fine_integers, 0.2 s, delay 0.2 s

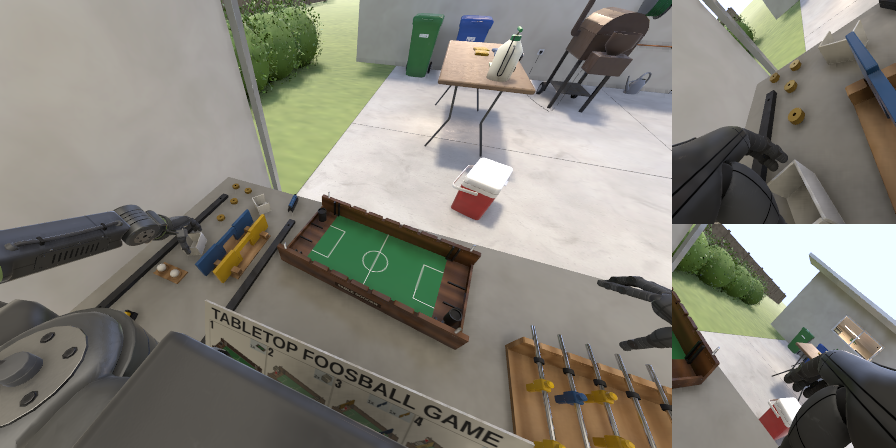R 429 -366 197, 38 14 -91, 86 31 41, 81, tips 13 -10 103, 18 89 104, 3 89 105, -11 90 102, -24 88 86. L 356 590 41, 0 0 -100, -89 -46 0, 74, tips 13 4 104, 20 -82 106, 5 -83 105, -8 -33 55, -18 -33 49. Base. Camera 125 29 583, 62 24 -75, 36 -93 0
42878,-36602,19727,16481,23330,4964,8060,1256,-1029,10331,1771,8900,10427,333,8950,10525,-1052,8992,10217,-2364,8786,8575,35634,59042,4066,26797,-16392,-4,7383,1269,390,10443,1977,-8237,10552,517,-8268,10542,-844,-3345,5550,-1823,-3258,4947,0,0,0

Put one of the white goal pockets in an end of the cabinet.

42847,-36623,19730,16481,23330,4966,8060,1253,-1026,10332,1776,8898,10428,330,8947,10526,-1056,8989,10218,-2367,8783,8577,35612,59039,3199,26804,-16395,-15,7088,1269,90,10443,1977,-8037,10552,517,-8068,10542,-849,-3356,5489,-1806,-3256,4947,22,9,1
